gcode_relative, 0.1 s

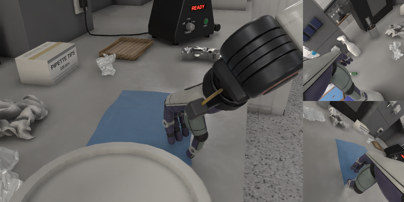R 393 -472 29, 3 -3 -100, 79 -61 4, 29, tips 15 26 122, 21 70 123, 4 70 122, -12 71 120, -28 72 108. L 566 -95 226, 0 0 -100, -100 0 0, 93, tips 15 10 122, 21 -103 119, 4 -105 123, -13 -106 119, -28 -102 98. Camera 320 -94 326, 28 -83 -48, -95 -31 -2

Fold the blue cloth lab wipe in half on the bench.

T1 G91 G1 X-0.3 Y0.4 Z-4.2 A0.0 B0.0 C0.0 S29.6
